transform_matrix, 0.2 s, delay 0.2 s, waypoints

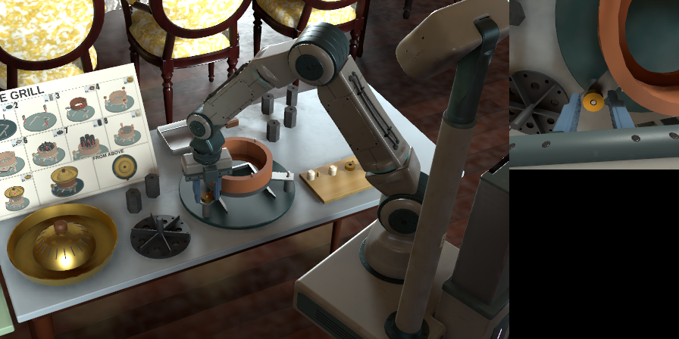R 498 171 74, 1 0 -100, -47 -88 0, 36. Base. Camera -508 1067 1259, 53 -56 -63, -71 -71 3
matrix: 0.882 -0.471 0.007 0.498 -0.471 -0.882 0.001 0.171 0.006 -0.004 -1.000 0.074; gripper: 0.036
base: 0.000 0.000 0.000

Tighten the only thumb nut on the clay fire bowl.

matrix: 0.879 -0.477 0.006 0.498 -0.477 -0.879 0.001 0.172 0.005 -0.004 -1.000 0.074; gripper: 0.030
